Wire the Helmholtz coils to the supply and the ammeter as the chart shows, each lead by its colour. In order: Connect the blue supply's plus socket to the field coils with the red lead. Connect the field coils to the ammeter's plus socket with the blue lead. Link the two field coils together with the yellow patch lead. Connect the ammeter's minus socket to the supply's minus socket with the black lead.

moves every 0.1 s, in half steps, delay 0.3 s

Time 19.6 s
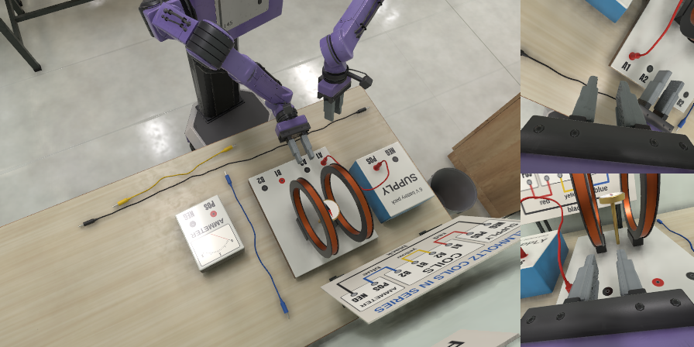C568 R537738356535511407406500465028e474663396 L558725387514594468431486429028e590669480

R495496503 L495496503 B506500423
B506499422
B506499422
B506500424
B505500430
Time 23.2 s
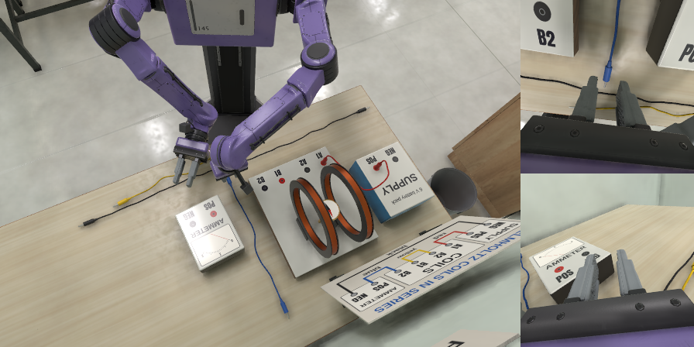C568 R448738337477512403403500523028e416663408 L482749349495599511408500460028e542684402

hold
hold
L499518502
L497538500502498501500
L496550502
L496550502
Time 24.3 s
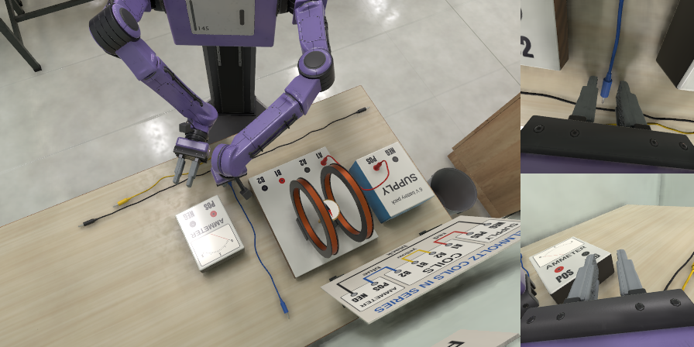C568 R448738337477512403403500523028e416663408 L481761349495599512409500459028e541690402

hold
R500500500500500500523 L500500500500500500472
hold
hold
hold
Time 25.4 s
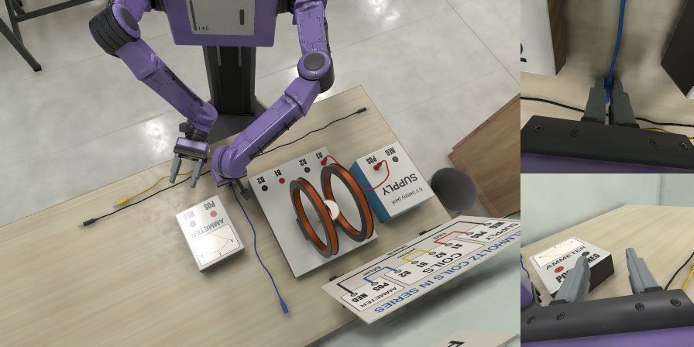C568 R448738337477512403403500523051e416663408 L481763350495599512409500459011e541691402

R543488500503490500500 L526386427469498484500
R548486499503488500500 L529388417463498482500
R552486500503488500500 L529392411459498480500
R555484500503488500500 L529394411457500479500
R555482500503488500500 L527394413456500478500
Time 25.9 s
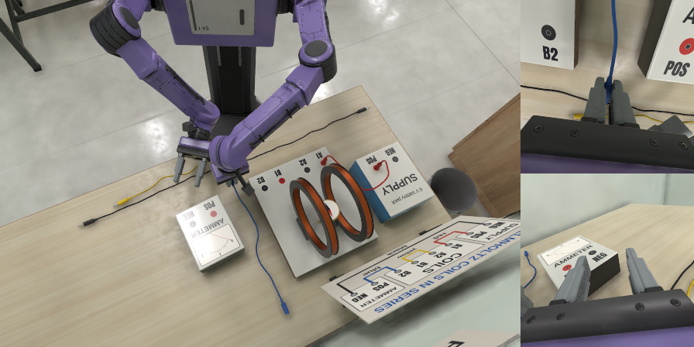C568 R453737337480513403402500520051e417662408 L484744341500600500409500459011e540680403

R555482500503486500500 L528392416456498478500
R552484500503486500500 L529390420456498478500
R550484500503486500500 L528384424456498478500
R548486499503488500500 L529380430456498478500
R545486499503488500500 L528374437456498478500
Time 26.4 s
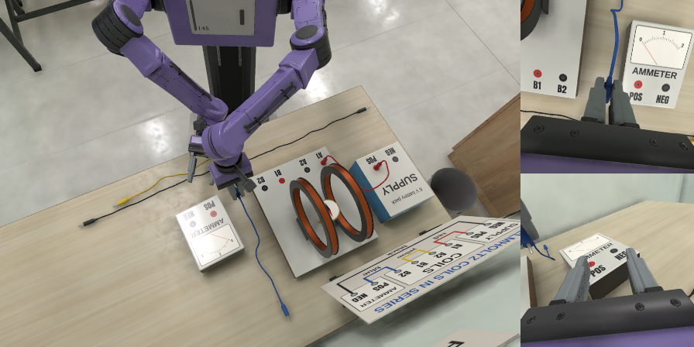C568 R463734337488515402401499512051e418662408 L490722324514595472409501458011e534671405

R544486501503488500500 L527372447456500478500
R541486501503486500500 L530368459457498479500
R540486503503486500500 L529366472457500479500
R538486501503486500500e500494503 L528360482457498479500
R540486503503486500500 L526358491457498479500
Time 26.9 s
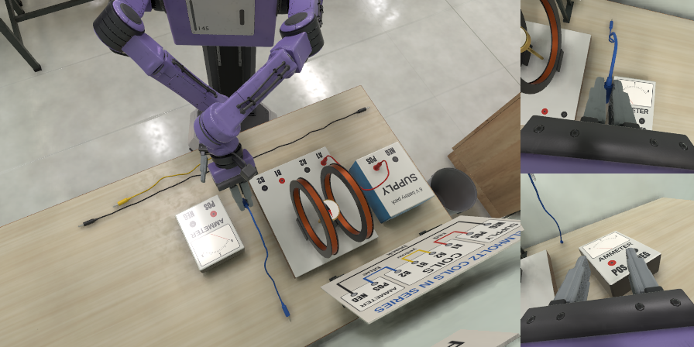C568 R473731337497517401400499503051e419662409 L496698310528579446410501456011e528664408

R543486502503486500500 L518362500457498479500
R544486501503488500500 L508372512456498478500
R548486499503488500500 L484388537456498478500
R552486500503488500500 L465402559457498479500
R546486502503488500500 L455416574459498480500
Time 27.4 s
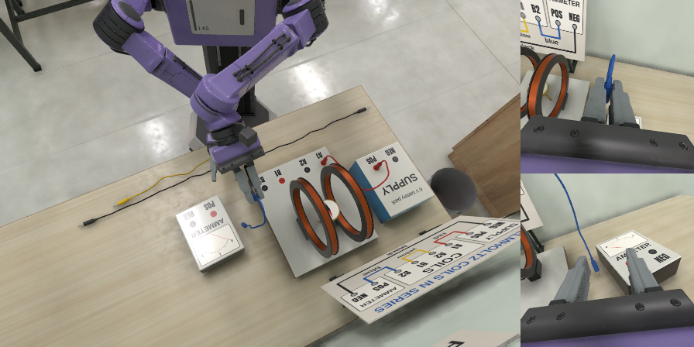C568 R481728337506519402400499493051e419661409 L501670306538555426411501455011e529654413

R533486505503488500500 L458426577462498480500
R520490504501488498500 L467442569469498484500
R511492502 L477456554475498486500
R506496500500494500500 L484472534
L493486518493500496500
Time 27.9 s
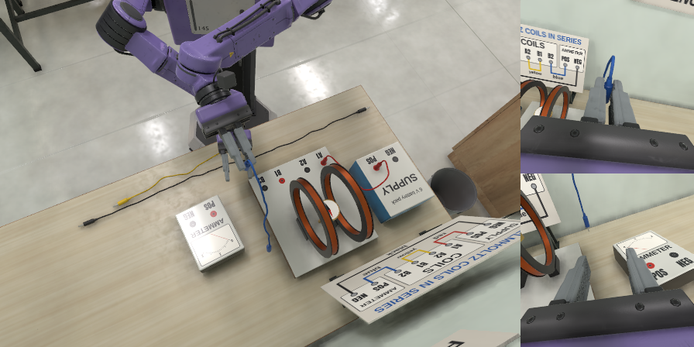C568 R491726337514521403401500485051e420661409 L496650317545525414411500454011e531642422

hold
hold
hold
hold
hold
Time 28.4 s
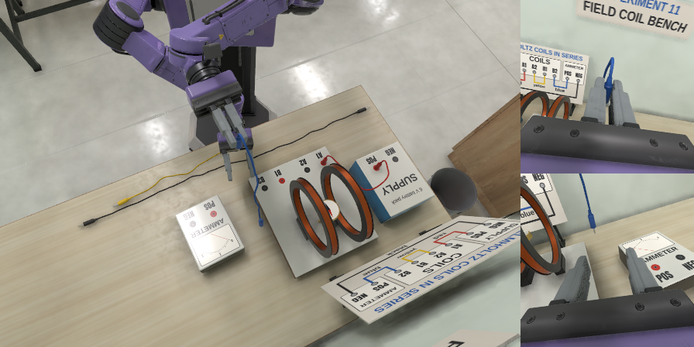C568 R492725337518521404402500481051e419661409 L492644324546512412411500454011e530637427

hold
hold
hold
hold
L500500500
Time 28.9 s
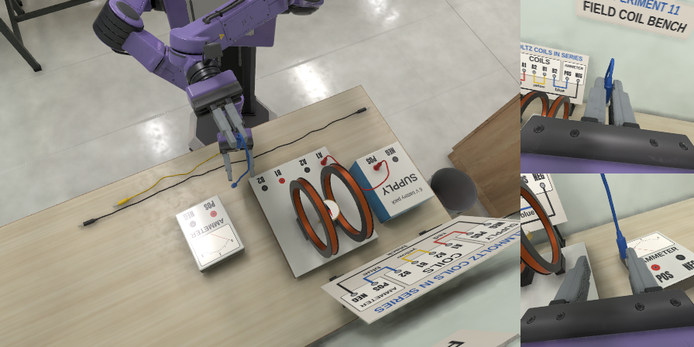C568 R492725337518521404402500481051e419661409 L492644324546513412411500454011e530637427

hold
hold
hold
L500500500
hold
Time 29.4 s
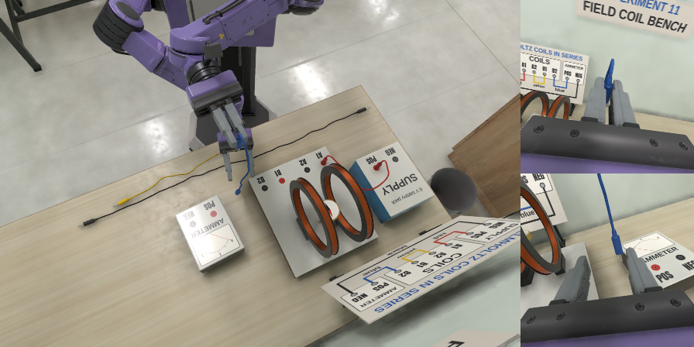C568 R492725337518521404402500481051e419661409 L492644324546513412411500454011e530637427

hold
hold
hold
hold
hold
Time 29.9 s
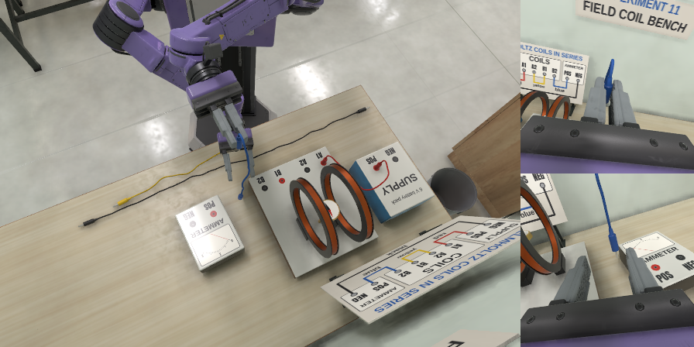C568 R492725337518521404402500481051e419661409 L492644324546513412411500454011e530637427

hold
hold
hold
hold
hold
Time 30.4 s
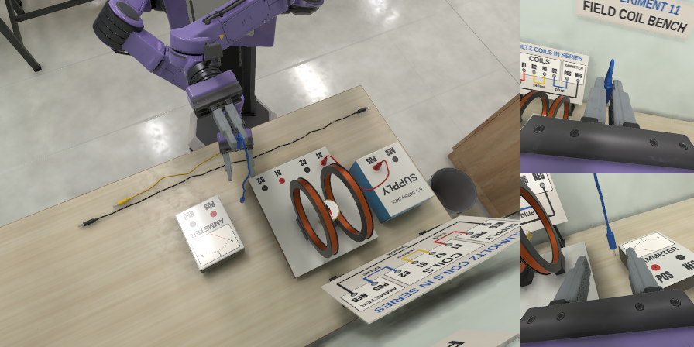C568 R492725337518521404402500481051e419661409 L492644324546513412411500454011e530637427

hold
hold
hold
hold
hold
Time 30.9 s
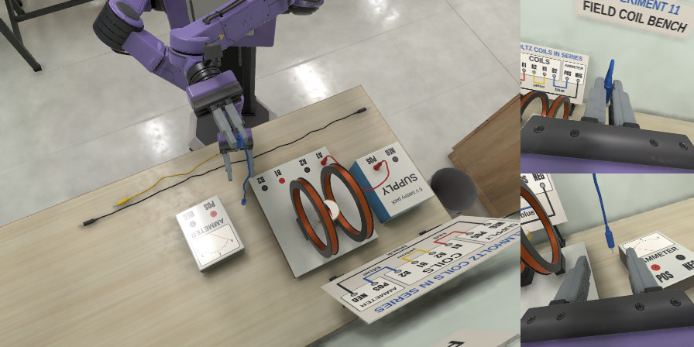C568 R492725337518521404402500481051e419661409 L492644324546513412411500454011e530637427

hold
hold
hold
hold
hold
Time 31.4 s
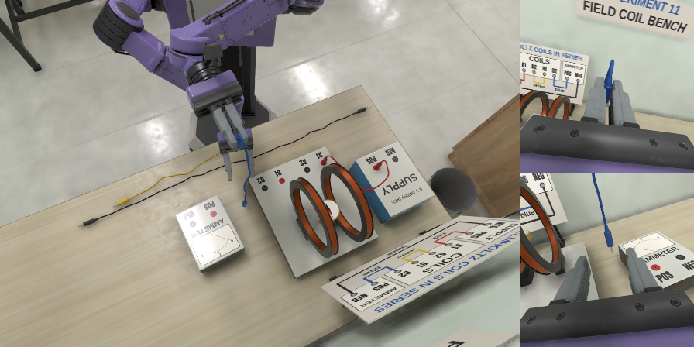C568 R492725337518521404402500481051e419661409 L492644324546513412411500454011e530637427

hold
hold
hold
hold
hold
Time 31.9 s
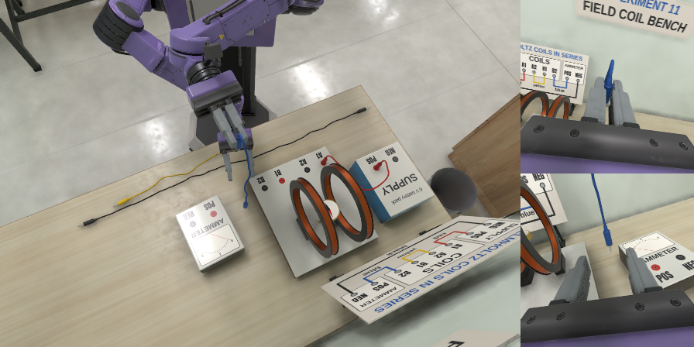C568 R492725337518521404402500481051e419661409 L492644324546513412411500454011e530637427

hold
hold
hold
hold
hold
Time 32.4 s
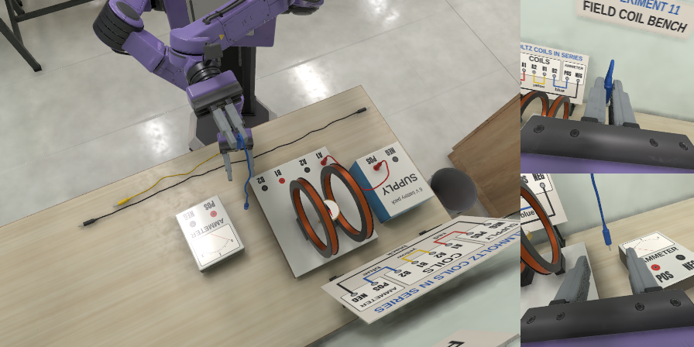C568 R492725337518521404402500481051e419661409 L492644324546513412411500454011e530637427

hold
hold
hold
hold
hold
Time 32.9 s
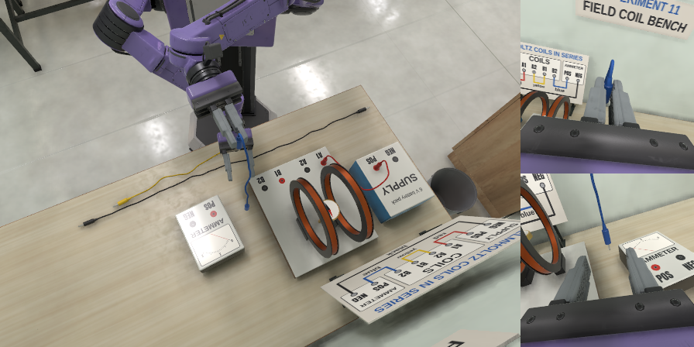C568 R492725337518521404402500481051e419661409 L492644324546513412411500454011e530637427

R505506478
R511510454
R515514431
R515514418501500498500
R515512412
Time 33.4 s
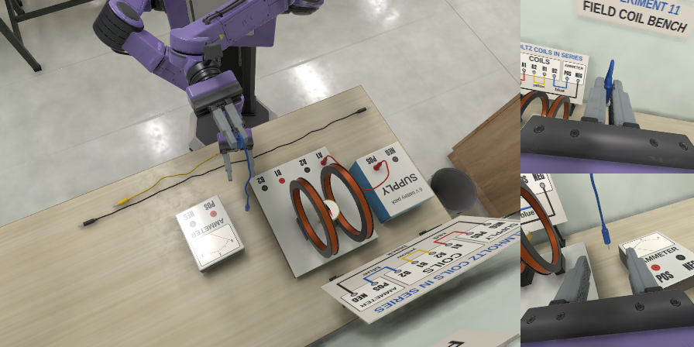C568 R492725337518521404402500481051e419661409 L492644324546513412411500454011e530637427

R513508414e520542489
R513504424e523538491
R511500438e521530494
R508498460e511522496
R504498480e505514497
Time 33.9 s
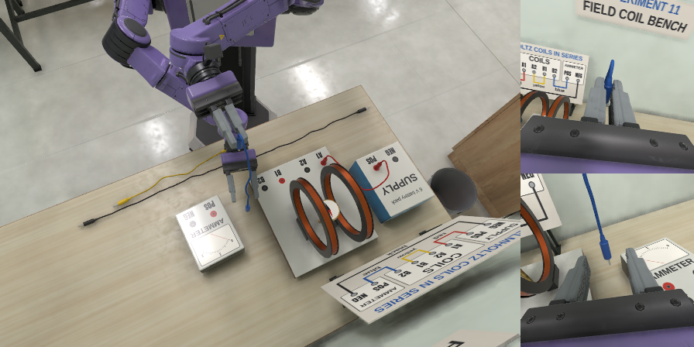C568 R495727321518521404402501482051e422671405 L492644324546513412411500454011e530637427

hold
hold
hold
hold
R502494501
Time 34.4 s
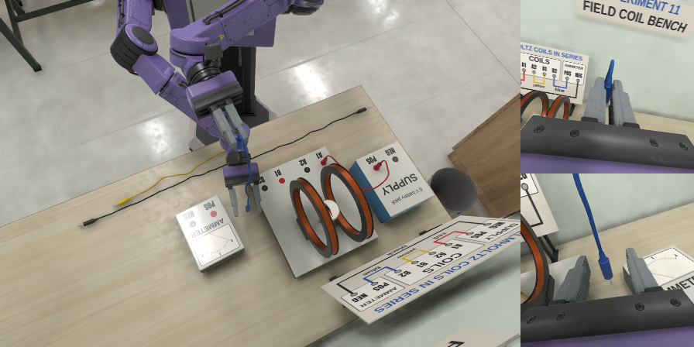C568 R496728313518521404402501482051e424675404 L492644324546513412411500454011e530637427

R503490505499500502500
hold
hold
hold
hold
R500500500500500500460
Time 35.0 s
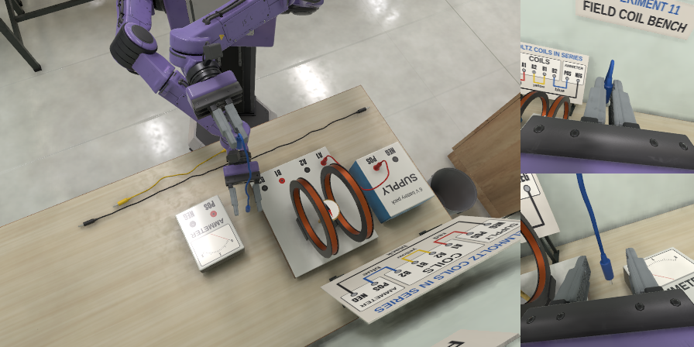C568 R497726313518521404402500481051e424674405 L492644324546513412411500454011e530637427

R500498500500500500460
R500498500500500500469
hold
R497500500 L502504501
R486498501498494499500 L503524505
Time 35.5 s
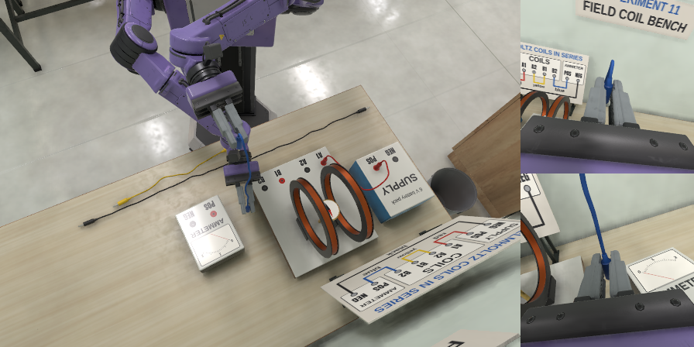C568 R497726313518521404402500481012e425674405 L492644324546513412411500454011e530637427

R473498501498488499500 L509548511500502500500
R462496502496482499500 L517578514
R455496503496480499500 L521602518500504500500
R458496506496480499500 L524618521
R464500506498482499500 L526626525500502500500
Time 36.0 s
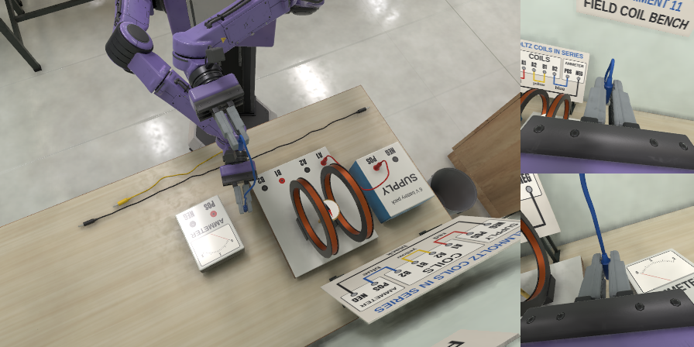C568 R494726313522520404402500478011e422673404 L493649325545512412411500454011e532637427

R469502505498482499500 L526630528500502500500
R469504505498484499500 L526632528
R469504505498486499500 L526632528500502500500
R469504505498490499500 L528634529
R469500505498492499500 L528632529
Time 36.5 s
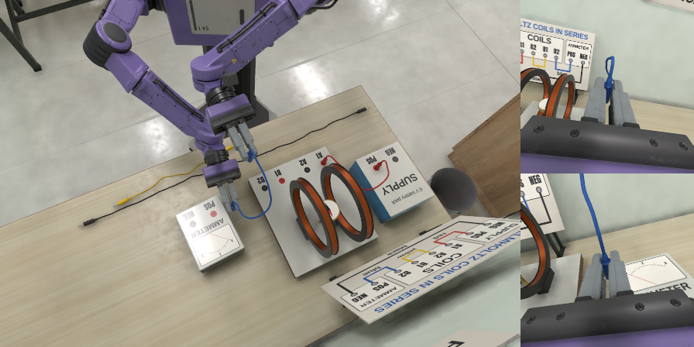C568 R487726314534518408406500465011e409672404 L498673329543512411410500456011e538639425

R469498505498492499500 L528632529
R469494505 L528630526e484534470
R469490505500496500500 L526630525e478538468
R469490505 L525630524
R469494505 L522630524
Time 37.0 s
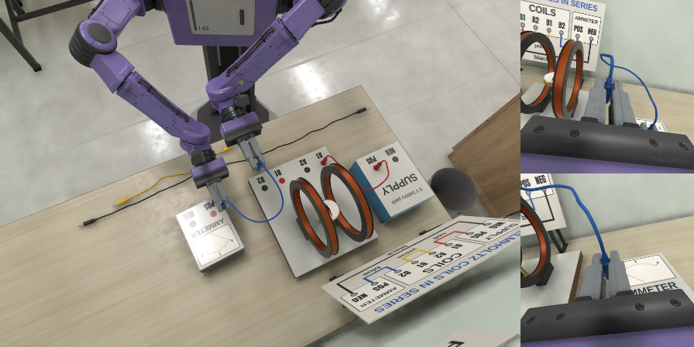C568 R480726315541517410409501459011e400673405 L504699335543512410410500457011e539644420

R473506503 L519628521
R476516503 L516624519
R483534501 L512608513
R489548501 L506590508
R494552500e505530491 L503570505
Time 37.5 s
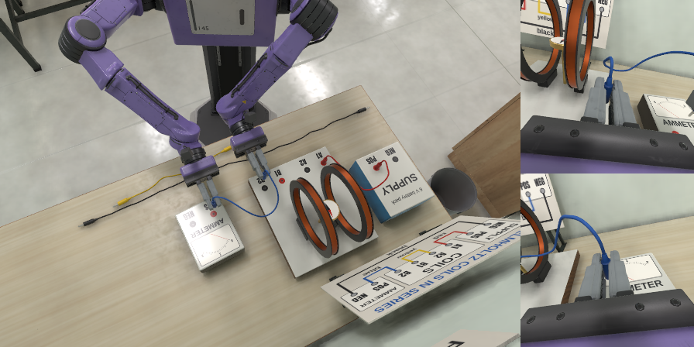C568 R474725316542517411409500458011e393672407 L508726339543512410410500457011e534654413

R498546499e508528491 L500556503
R500532500e508518494 L502536501
hold
hold
hold
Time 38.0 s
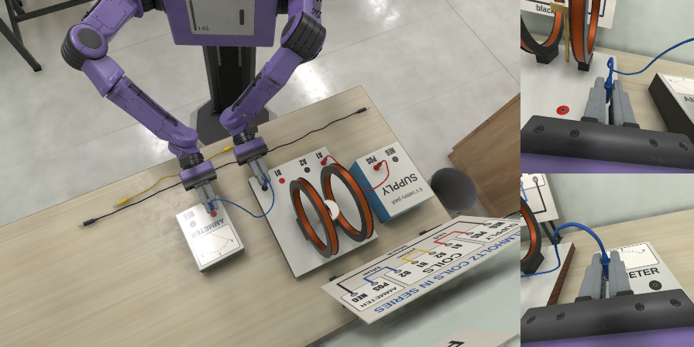C568 R473734316542517411409500458011e393677406 L510742340543512410410500457011e529665408

hold
R500502500 L500500500
R500506500 L500502500
R500512500 L500504500
R501514498 L500506500
R501516498 L500508500
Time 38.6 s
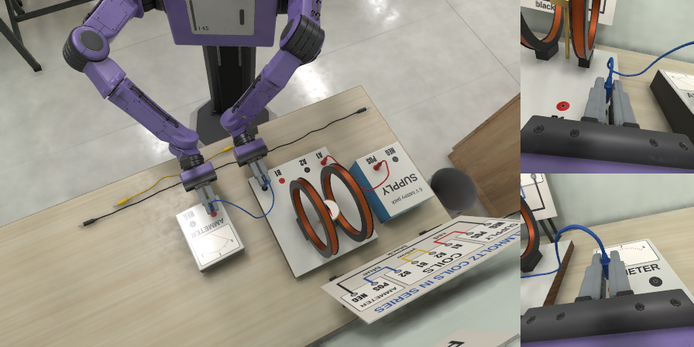C568 R472736316542517411409500458011e393679406 L510744341543512410410500457011e528667407

R501516498 L502510501
R501516498 L502510501
R500514500 L500512500
R500514500 L500512500
R499514502 L500514500
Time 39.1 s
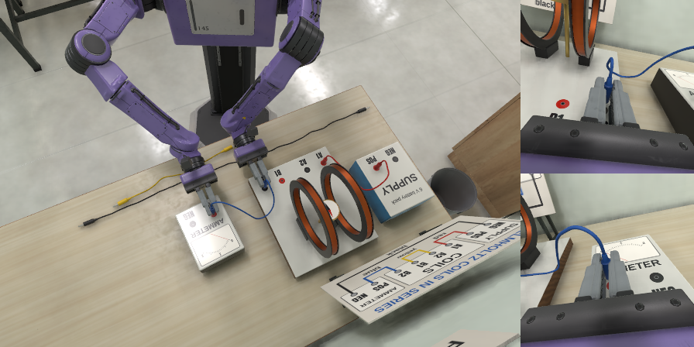C568 R473739316542517411409500458011e394681405 L510745340543512410410500457011e528668407

R500516500 L499514502500502500500
R502516501 L499516502
R502518501 L499518502
R502520501 L499518502
R502520501 L499518502
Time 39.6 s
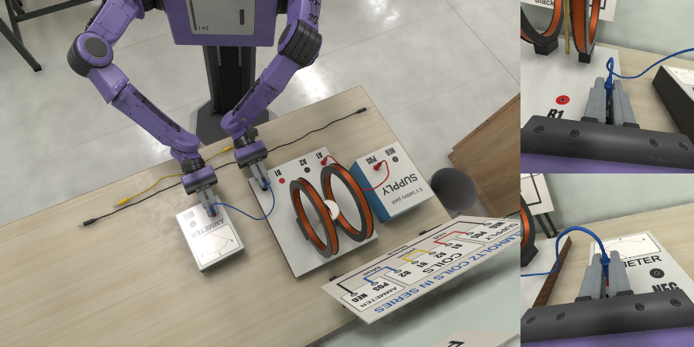C568 R473741316542516411409500458011e394683405 L510747340543511410410500457011e527670406

R502524501 L499520502
R502526501 L499524502
R502530501 L500526500
R502530501 L500526500
R502530501 L500528500
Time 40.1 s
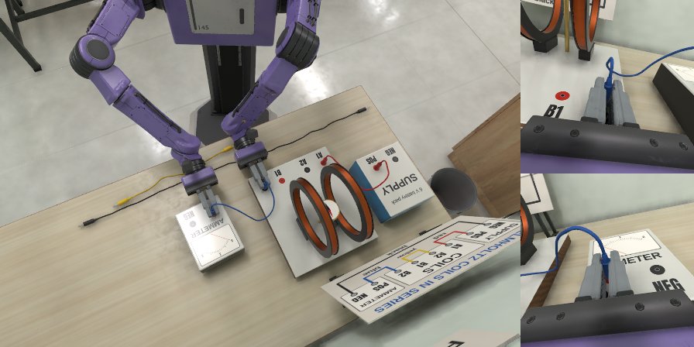C568 R472743316541515410409500458011e395685404 L510750341542510410410499457011e526672405

R501504496502500501500 L500504497503500500500
R501504498 L500504497504500501500
hold
R501504498
hold
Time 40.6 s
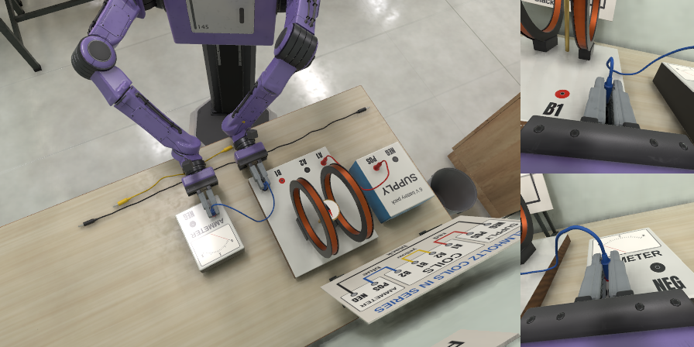C568 R472744316541515410409500458011e395686404 L510750341542509410410500457011e525673405

hold
R501502498 L501502498500500500500
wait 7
R501500498500500500517 L501500498500500500517
hold
hold
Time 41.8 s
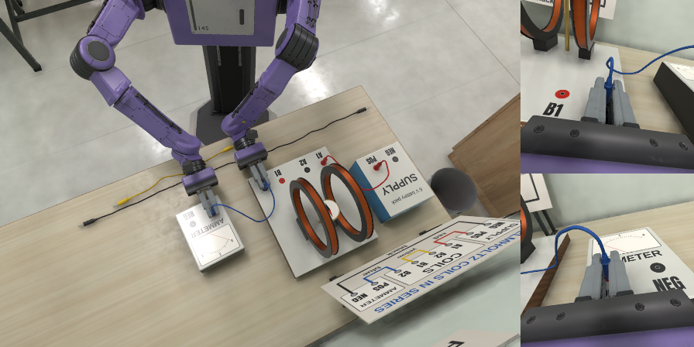C568 R473744316541516410409500458011e395685404 L510750341543510410410500457011e526672405

L500500500
R499498502
R490496518502498501500 L490494518504500501500
R482490537 L482488537506502502500
R474486549505492510500 L473484550514508499500
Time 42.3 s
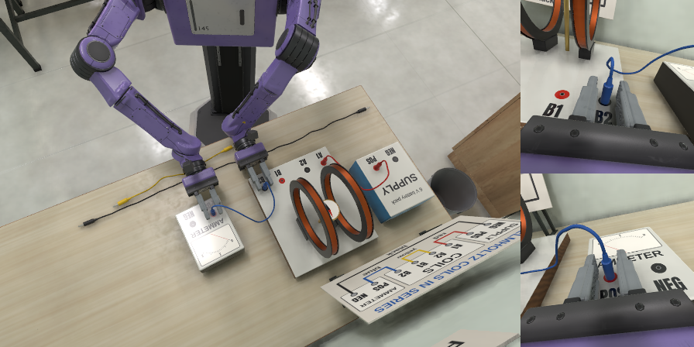C568 R473744316541516410409500458028e395685404 L510750340543510410410500457028e526672405

R471486549507484519500 L470486551521514494500
R472490539509476529500 L472490539529520491500
R475498526511472533500 L478494526536524489500
R477502517513470537500 L481498516538526490500
R480504511513470537500 L484500513539526489500
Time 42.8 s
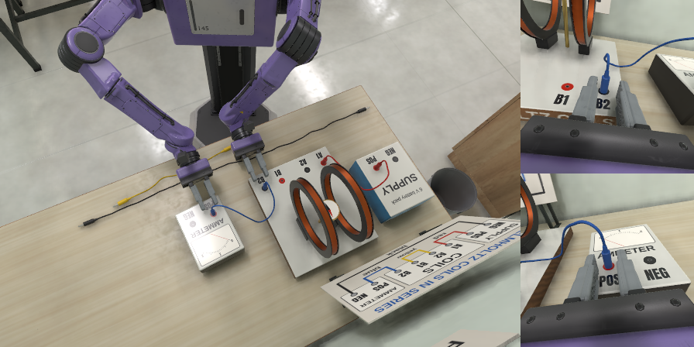C568 R469742323545521413412495453028e389680407 L506748348538517409408504462028e526668407

R480504511511470539500 L485500511536526489500
R479504509513470537500 L485500511536526489500
R478506507513470537500 L484500510536526489500
R478506507513470537500 L484500510538526490500
R475506508511470536500 L484500513538526490500
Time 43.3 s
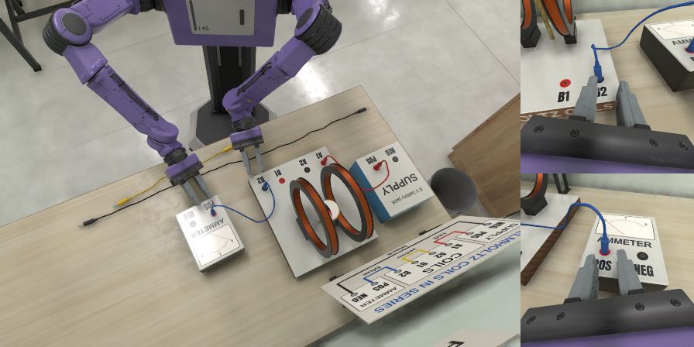C568 R464742326554540426426479436028e384670411 L502748351525538411404520482028e537661409

R472504508511470536500 L485500514539526489500
R467504508513472537500 L483498514539526489500
R462504507513472537500 L481498516538526490500
R459504505511472539500 L480498517538526490500
R454506505513470537500 L480498520538526490500
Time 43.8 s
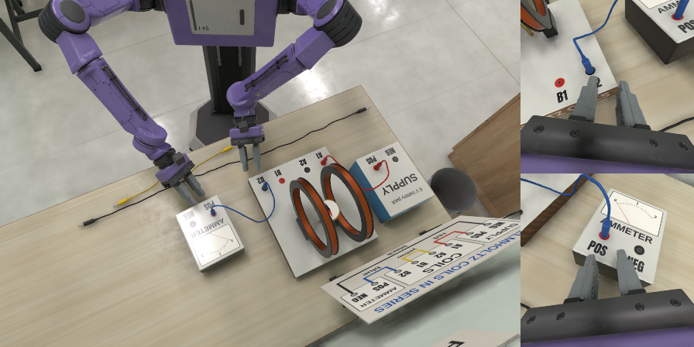C568 R459743328555560441449469420028e386663414 L499748354514558420405530505028e548657412

R448502505511470536500e499494504 L479496519538526490500
R439502506511470536500e495498503 L482498518538526490500e509488511
R431502507511470536500e495498503 L483500520538526490500e508492507
R423502507511472539500e495498503 L486500520538526490500
R418500509511472539500e497498503 L486498522538526490500
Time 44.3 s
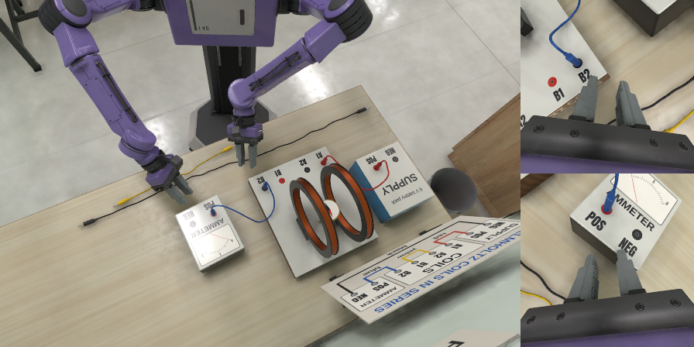C568 R451744329547577458475466409028e387659415 L495747357506577436410532530028e554655415

R416498509511472539500 L482494524539526489500
R417494508513470537500 L472490529539528489500
R418490509513470537500 L467486532539528489500
R420488508513470537500 L462482536538526490500
R423484507513470537500 L460478537538526490500
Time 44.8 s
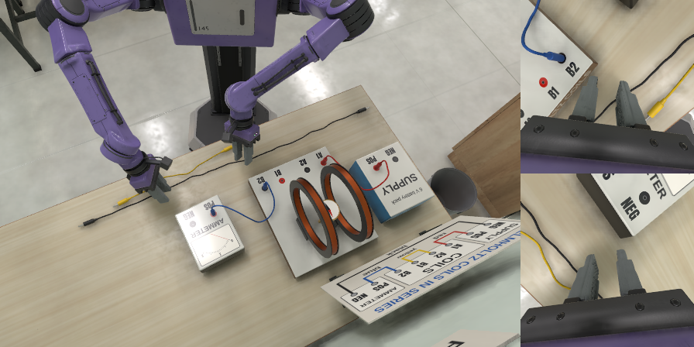C568 R435744331532591473502470405028e386659416 L492747361503590458420528554028e555654416

R424484506513472537500 L459478539538526490500
R424486503511472539500 L457478537539526489500
R424492503511472539500e514502493 L457482537539526489500
R421498503510470538500 L457488537539526489500
R426522503511474533500 L464512535535524490500
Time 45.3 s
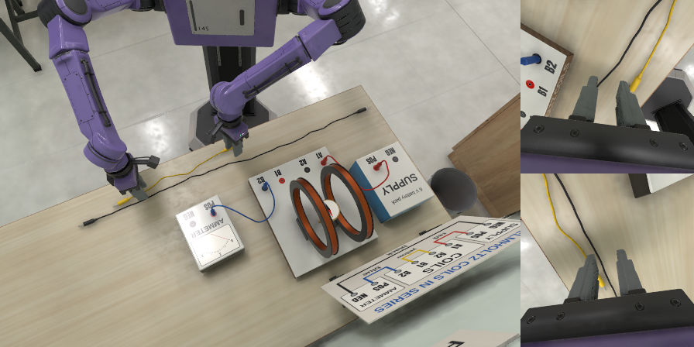C568 R419742332512598486528483406028e388658415 L484743369505598482434517573028e551655414

R435548499509476529500 L473538535528520492500
R454566498506484521500 L486558525520514496500
R473570495 L497564516
R487552497 L502550507
L502530504
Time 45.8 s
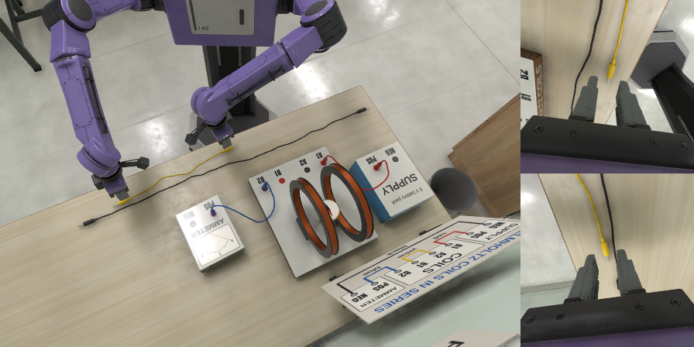C568 R404745333491599493548498412028e390660413 L477745376511599504448502585028e540658410

R499510502500500500500
R500502500
hold
hold
hold
